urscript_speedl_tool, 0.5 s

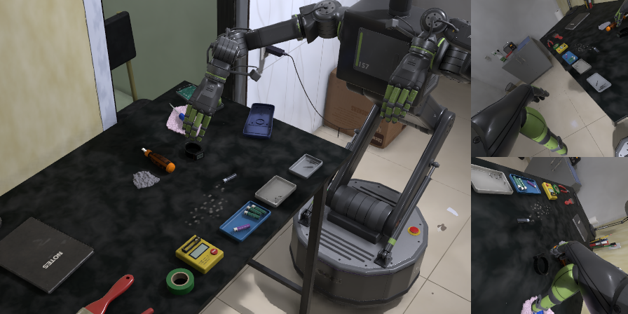R -77 999 1403, -21 97 14, -31 7 -95, 96, tips 15 -12 123, 21 104 125, 4 106 125, -13 107 122, -28 102 104. L 423 852 1295, 0 100 0, 62 0 79, 96, tips 15 12 123, 21 -106 124, 4 -106 125, -13 -107 122, -28 -104 102. Camera 1878, 1 62 78, 100 -1 0

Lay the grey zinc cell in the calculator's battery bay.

speedl(in_tool([0.086, 0.088, -0.015, -0.15, 0.09, -0.65]), a=5) # right
rq_move(0) # right
set_thumb([0.000, 0.000, 0.000]) # right
set_index([0.000, 0.000, 0.000]) # right
set_middle([0.000, 0.000, 0.000]) # right
set_ring([0.000, 0.000, 0.000]) # right
set_little([0.000, 0.000, 0.000]) # right
speedl(in_tool([-0.001, 0.000, 0.000, 0.00, 0.00, 0.00]), a=5) # left
rq_move(0) # left
set_thumb([0.000, 0.000, 0.000]) # left
set_index([0.000, 0.000, 0.000]) # left
set_middle([0.000, 0.000, 0.000]) # left
set_ring([0.000, 0.000, 0.000]) # left
set_little([0.000, 0.000, 0.000]) # left
